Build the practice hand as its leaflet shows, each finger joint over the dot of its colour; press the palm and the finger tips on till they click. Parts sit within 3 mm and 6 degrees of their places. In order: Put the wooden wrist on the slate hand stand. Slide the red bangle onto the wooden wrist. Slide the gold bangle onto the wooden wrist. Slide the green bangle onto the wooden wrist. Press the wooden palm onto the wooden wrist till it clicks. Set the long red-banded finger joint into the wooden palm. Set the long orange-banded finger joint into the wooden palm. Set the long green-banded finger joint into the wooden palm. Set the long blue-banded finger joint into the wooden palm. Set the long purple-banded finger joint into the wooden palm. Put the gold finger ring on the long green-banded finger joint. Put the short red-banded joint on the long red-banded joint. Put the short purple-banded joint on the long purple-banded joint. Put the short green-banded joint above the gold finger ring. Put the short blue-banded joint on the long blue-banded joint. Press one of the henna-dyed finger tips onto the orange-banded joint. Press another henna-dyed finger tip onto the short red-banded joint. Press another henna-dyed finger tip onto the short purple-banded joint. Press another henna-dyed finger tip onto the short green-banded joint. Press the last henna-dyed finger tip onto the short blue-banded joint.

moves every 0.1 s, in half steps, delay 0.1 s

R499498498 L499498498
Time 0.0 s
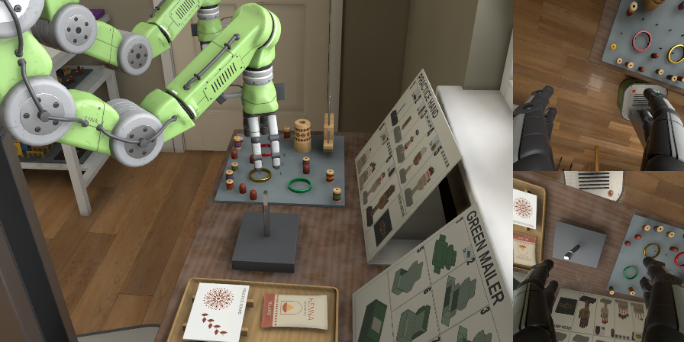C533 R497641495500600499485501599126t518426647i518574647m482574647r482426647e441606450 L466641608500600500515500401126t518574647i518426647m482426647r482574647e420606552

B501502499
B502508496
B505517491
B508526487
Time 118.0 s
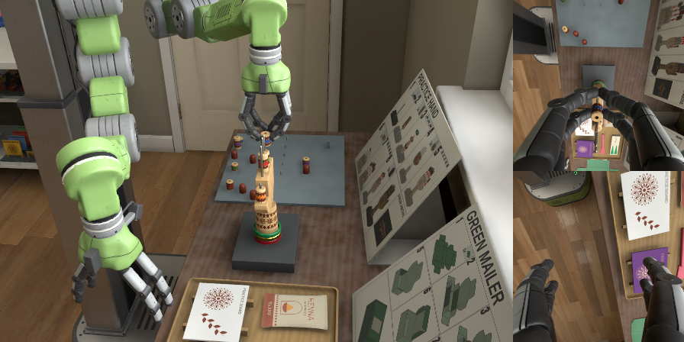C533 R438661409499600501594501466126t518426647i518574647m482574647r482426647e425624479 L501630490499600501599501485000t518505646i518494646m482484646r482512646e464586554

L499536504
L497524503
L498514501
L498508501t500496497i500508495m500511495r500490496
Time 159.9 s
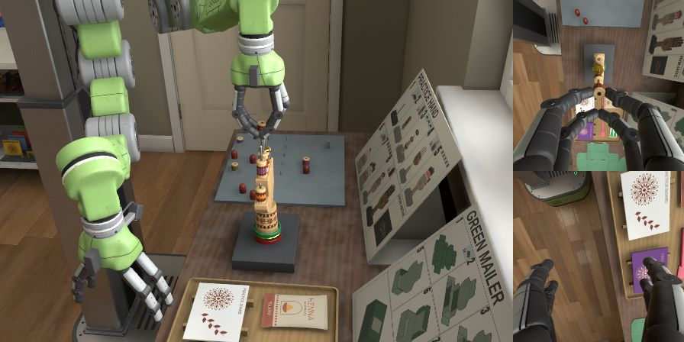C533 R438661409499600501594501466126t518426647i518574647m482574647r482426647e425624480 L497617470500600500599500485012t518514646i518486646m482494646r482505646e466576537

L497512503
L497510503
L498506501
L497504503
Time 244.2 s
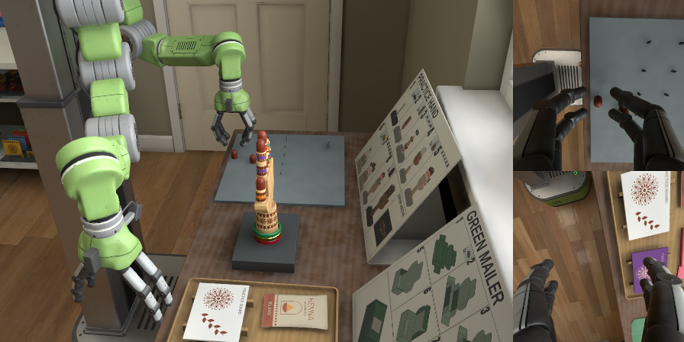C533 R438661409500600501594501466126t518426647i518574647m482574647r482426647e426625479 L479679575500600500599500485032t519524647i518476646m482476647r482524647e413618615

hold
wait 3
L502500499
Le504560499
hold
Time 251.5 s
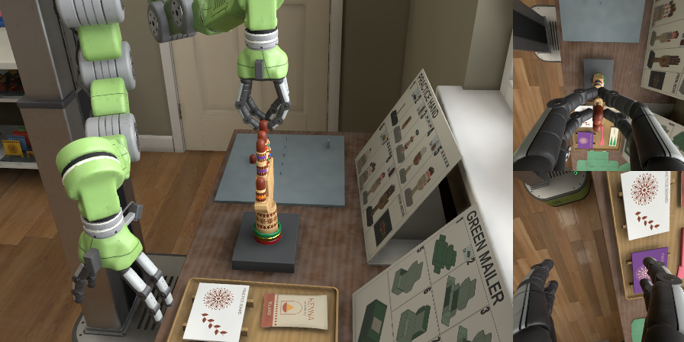C533 R438661409499600501594501466126t518426647i518574647m482574647r482426647e425624480 L500620484500600500599500485000t519505646i518493646m482486646r482514646e465582548

L497498505
hold
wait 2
L498504501
L498512501
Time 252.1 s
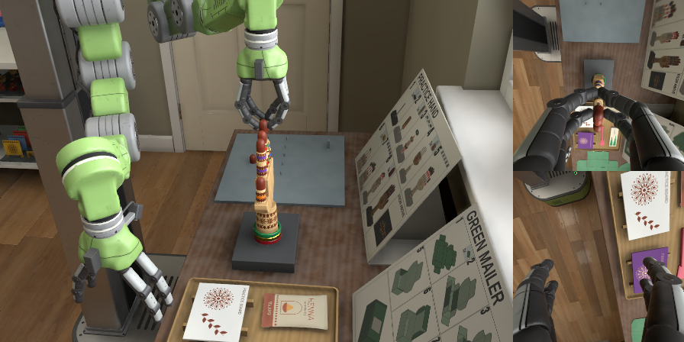C533 R438661409499600501594501466126t518426647i518574647m482574647r482426647e425624480 L499620485500600501599500485000t519505646i518493646m482486646r482514646e465582549

L498512501
L498508501
L498506501
L497506503
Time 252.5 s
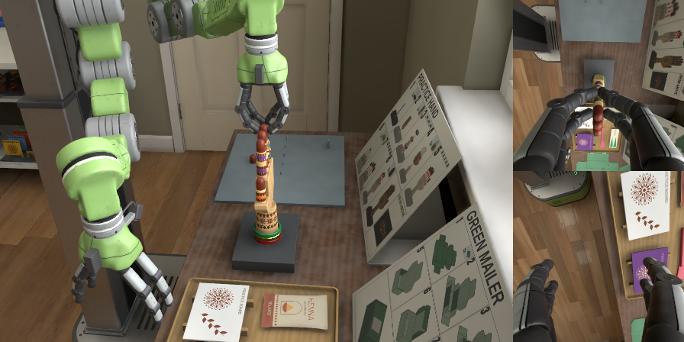C533 R438661409499600501594501466126t518426647i518574647m482574647r482426647e425624480 L499622484500600501599500485000t519505646i518493646m482486646r482514646e464584549

hold
hold
L499504504t500492497i500511496m500512496r500488496
Lt500489494i500516492m500517493r500483493
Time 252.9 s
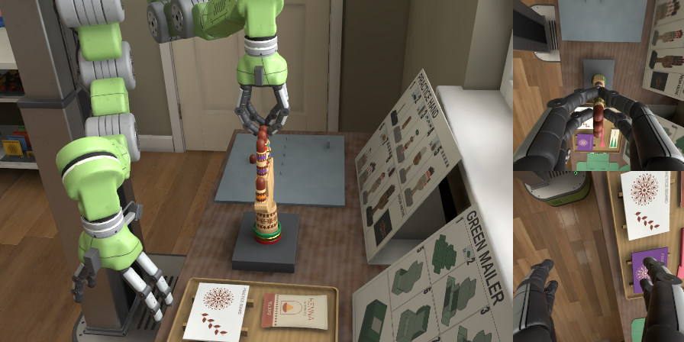C533 R438661409499600501594501466126t518426647i518574647m482574647r482426647e425624480 L499623484500600500599500485000t519505646i518493646m482486646r482514646e464585549

L499504504t500488494i500517492m500518493r500482493
L499506504
L497510503i500517491m500518492
L497512503e498504501
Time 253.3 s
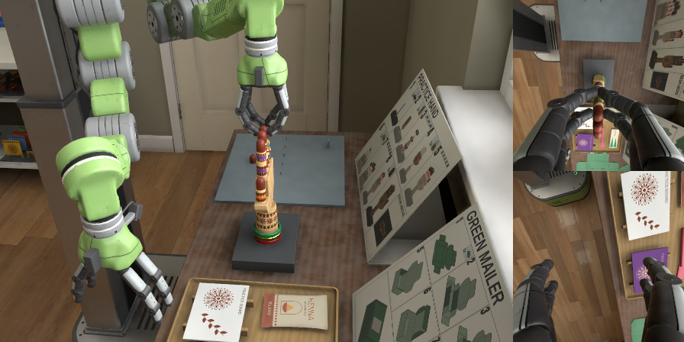C533 R438661409499600501594501466126t518426647i518574647m482574647r482426647e425624480 L499623485500600500599500485000t519504646i518493646m482486646r482514646e464585549

L499512504e498502501
L499514504m500517493e498502501
L497514503e498504501
L497512503e498506499
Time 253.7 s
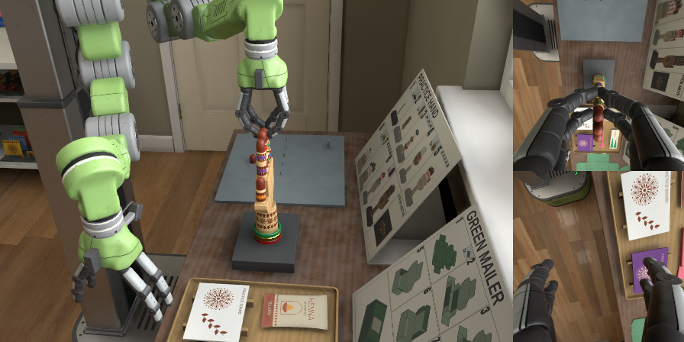C533 R438661409499600501594501466126t518426647i518574647m482574647r482426647e425624480 L499625485500600500599500485000t519504646i518494646m482486646r482514646e464585549

Le498506499
hold
hold
L499500502500500500500
hold
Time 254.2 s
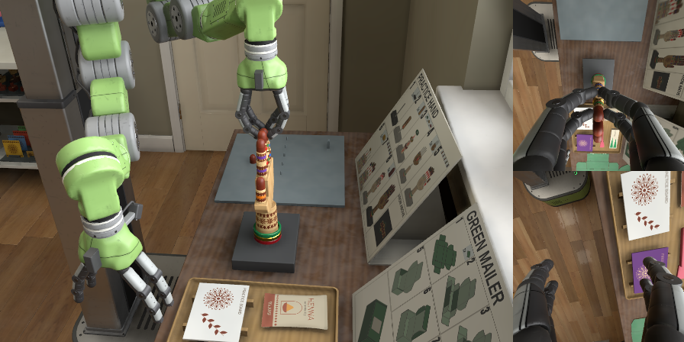C533 R438661409499600501594501466126t518426647i518574647m482574647r482426647e425624480 L499625485500600499599500485000t519506647i518491647m482486646r482514646e464585550

hold
hold
L499498502500500500500
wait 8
Lt500492496i500513494m500513495r500488495
Lt500505499i500499498m500502499r500499499
Lt500514500i500489500m500494501r500507501
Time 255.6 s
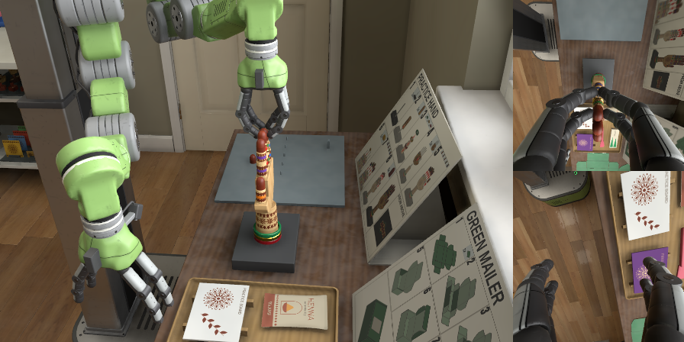C533 R438661409499600501594501466126t518426647i518574647m482574647r482426647e425624480 L499625485500600499599500485000t519506647i518491647m482486646r482514646e464585550

Lt500515500i500487500m500492500r500508500
Lm500492500r500508500
Lm500496500r500504500
L497498503m500499500
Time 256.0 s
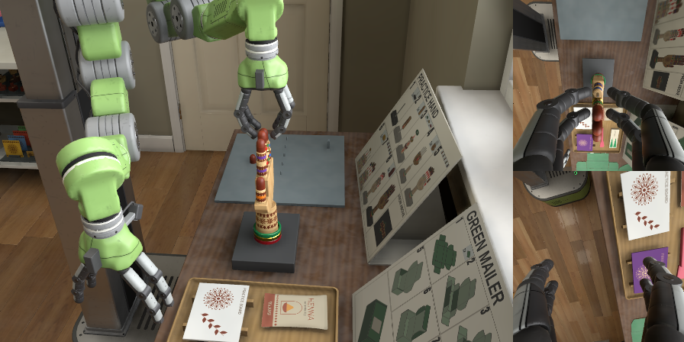C533 R438661409499600501594501466126t518426647i518574647m482574647r482426647e425624480 L500625484500600499599500485022t519520646i518482646m482480646r482520646e464585550

hold
L497494503m500501500
L497488503502500501500
L497470503
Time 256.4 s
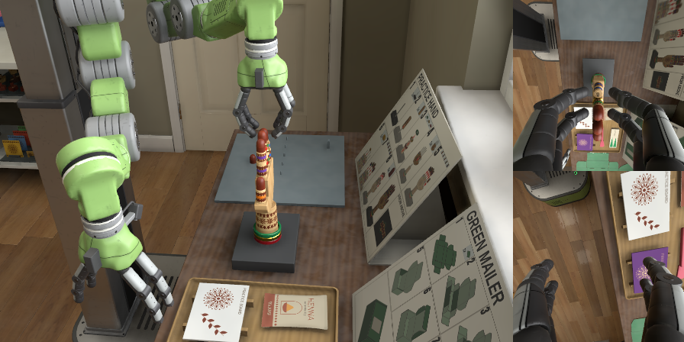C533 R438661409499600501594501466126t518426647i518574647m482574647r482426647e425624480 L499624485500600499599500485027t519522646i518478646m482478646r482522646e464585550

L498452506t500502500i500498500m500498500r500502500
L496460522500498500500
L496486540500494500500
L495520561500492500500
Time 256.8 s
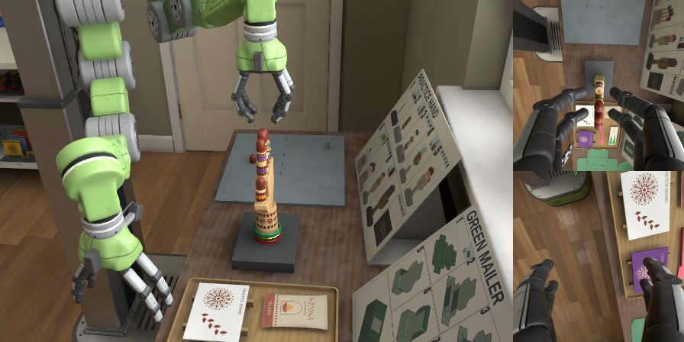C533 R438661409499600502594501466126t518426647i518574647m482574647r482426647e425624480 L499617487500600500599500486030t519524646i518477646m482476646r482524646e464579551

L492546577500490500500
L491564582502488501500
L493572583502486501500
L492574585502486501500
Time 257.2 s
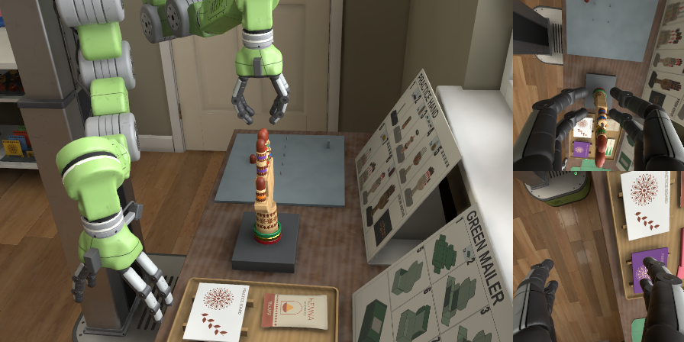C533 R438661409500600502594501466126t518426647i518574647m482574647r482426647e425624480 L498627503500600499600500495031t519524646i518477646m482476646r482524646e459588563

L489574588502484501500
L487572588502484501500
L487570590502484501500
L486568592502484501500
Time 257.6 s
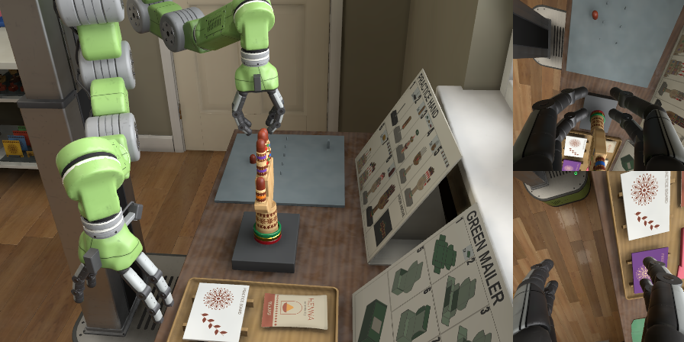C533 R438661409499600502594501466126t518426647i518574647m482574647r482426647e425624479 L496643521500600499600500506031t519524646i518477646m482476646r482524646e453602579

L484568591502484501500
L485570589502484501500
L485572589502484501500
L485570589502486501500
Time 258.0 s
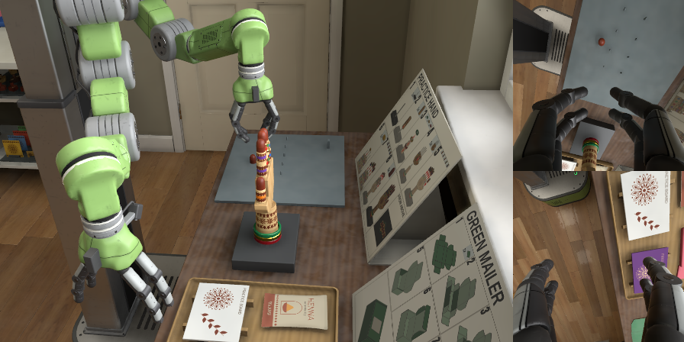C533 R438661409500600502594501466126t518426647i518574647m482574647r482426647e425624479 L493658541500600499598500518031t519524646i518477646m482476646r482524646e443613594

L485568587502486501500
L488562579502486501500
L490556572502488501500
L491546558501492498500
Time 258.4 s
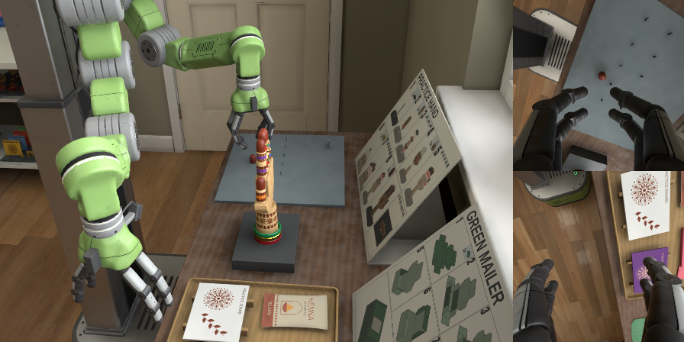C533 R438661409500600502594501466126t518426647i518574647m482574647r482426647e426624479 L491672558500600500596500528031t519524646i518477646m482476646r482524646e432620604

L492534546501494498500
L496522532
L497514520
L497506510
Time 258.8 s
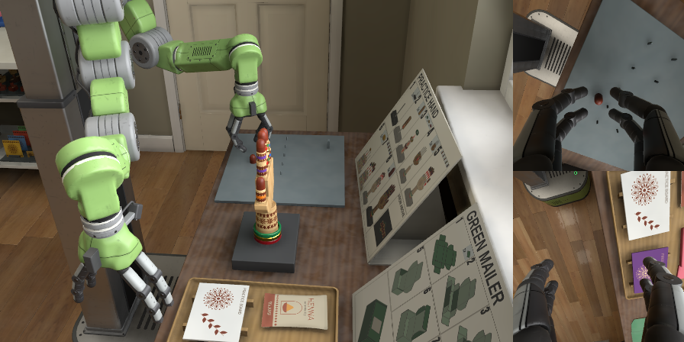C533 R438661409500600501594501466126t518426647i518574647m482574647r482426647e426624479 L489679567500600500595500532031t519524646i518477646m482476646r482524646e425623608

hold
hold
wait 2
Le505528495
L502500501
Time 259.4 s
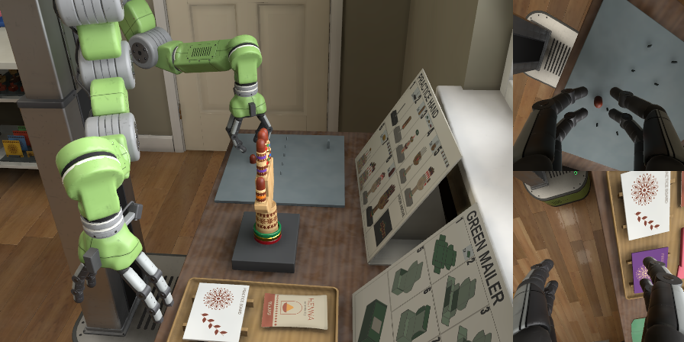C533 R438661409500600501594501466126t518426647i518574647m482574647r482426647e426624479 L489679568500600500595500532031t519524646i518477646m482476646r482524646e424623609

hold
hold
hold
L498510501i500501500m500501500r500499500
L497522503t500496499i500506498m500507498r500493498
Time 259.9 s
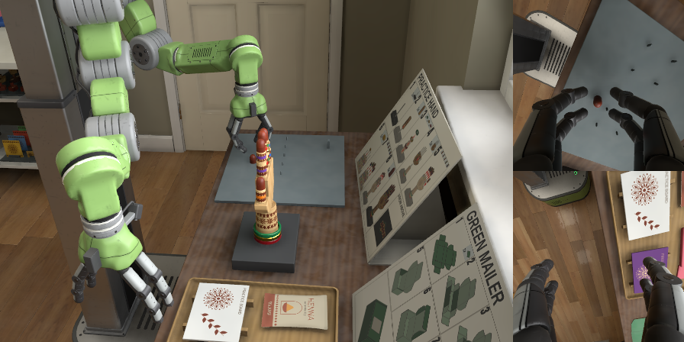C533 R438661409499600501594501466126t518426647i518574647m482574647r482426647e426624479 L490679568500600500595500532031t519524646i518477646m482476646r482524646e424624608

L499530502t500498500i500501500m500502500r500498500
L499532502t500498500i500503500m500503500r500497500
L499526502t500495499i500507499m500507499r500493499
L499516502t500501501i500499501m500499501r500501501
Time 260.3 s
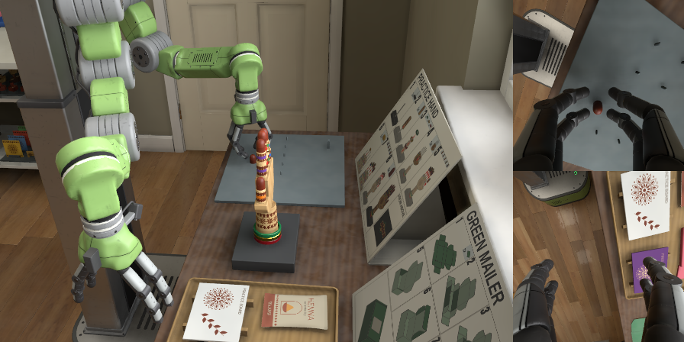C533 R438661409500600501594501466126t518426647i518574647m482574647r482426647e426624479 L489685568500600500595500532026t519521646i518479646m482479646r482521646e424626608

Lt500502501m500497501r500503501e502520499
Le500518500
hold
Lt500497500i500503500m500503500r500497500
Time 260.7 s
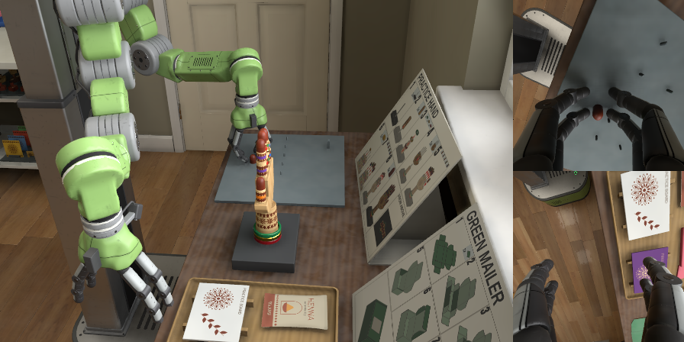C533 R438661409500600501594501466126t518426647i518574647m482574647r482426647e426624479 L489687568500600500595500532026t519522647i518479647m482479647r482521647e424628609

Lt500494500i500505500m500505500r500495500
Li500505500m500505500r500495500
Lt500494500i500505500m500505500r500495500
Lt500495500i500505500m500505500r500495500
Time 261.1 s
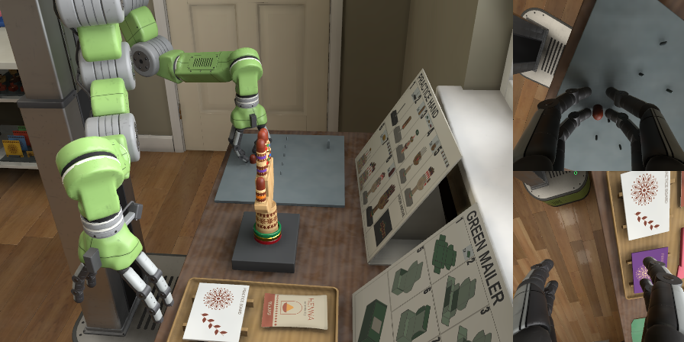C533 R438661409500600501594501466126t518426647i518574647m482574647r482426647e426624479 L489687568500600500595500532018t519517647i518483647m482482647r482518647e424629609

Lt500495500i500505500m500506500r500495500
Lt500495500i500506500m500501500r500499500
Lt500495500i500506500m500500499
Lt500495500i500506500
